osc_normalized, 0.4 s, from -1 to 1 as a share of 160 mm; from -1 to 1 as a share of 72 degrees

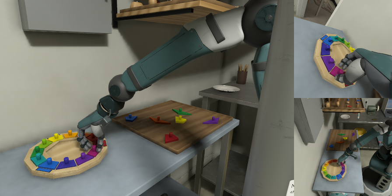R 361 415 39, 6 -4 -100, 52 85 0, 26, tips 15 25 124, 24 65 125, 6 65 125. Base. Camera -216 356 367, 94 -20 -28, -20 -98 1

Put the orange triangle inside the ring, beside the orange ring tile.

[-0.001, -0.017, 0.103, 0.000, 0.000, 0.000, 0.50, 0.000, 0.007, 0.004, 0.000, 0.000, 0.000, 0.000, 0.000, 0.000, 0.000, 0.000, 0.000]
